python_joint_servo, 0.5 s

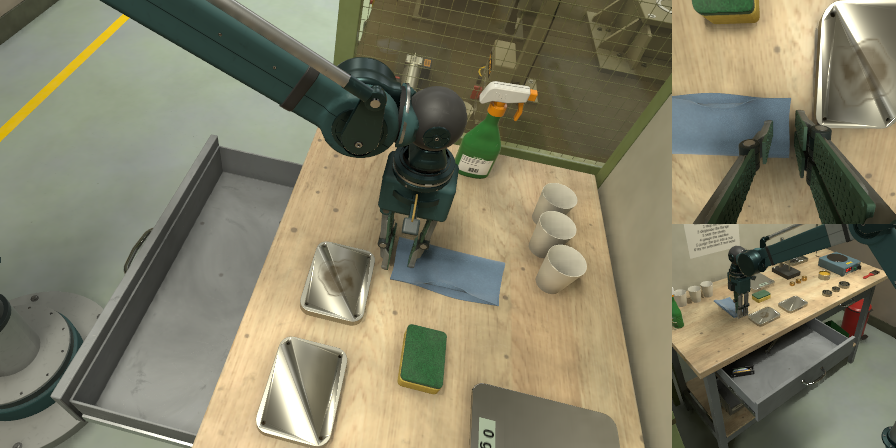R joints -54 49 119 -1 87 -80, 647 835 178, 4 3 -100, -73 -68 -5, 33. Torso joints 155. Camera 974 412 870, -49 39 -78, 53 84 9
arm.servo_j([-0.937, 0.851, 2.080, -0.009, 1.522, -1.389])
arm.gripper.move(0.033)
torso.move(0.155)

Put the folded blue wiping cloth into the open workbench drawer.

arm.servo_j([-0.937, 0.852, 2.086, -0.012, 1.518, -1.388])
arm.gripper.move(0.000)
